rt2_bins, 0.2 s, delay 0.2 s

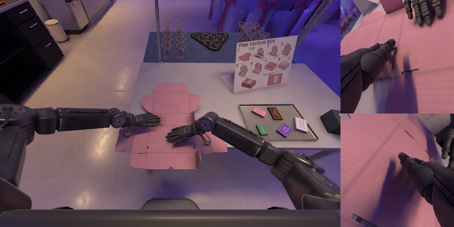R 428 -71 774, 1 -5 -100, 9 100 -5, 26, tips 47 87 63, 22 122 80, 3 130 84, -15 122 82, -33 103 72. L 500 132 781, 4 -7 -100, -53 85 -8, 25, tips 46 -87 62, 23 -120 81, 4 -130 85, -15 -122 82, -34 -103 71. Base. Head 0 53. Camera 125 1 1414, 60 0 -80, 0 -100 0

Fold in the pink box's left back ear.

0 128 128 128 128 128 128 222 128 128 128 128 128 128 128 128 128 128 128 128 128 128 128 126 133 137 123 124 128 179 128 128 128 128 128 128 128 128 128 128 128 128 128 128 128 128 128 128 128 128
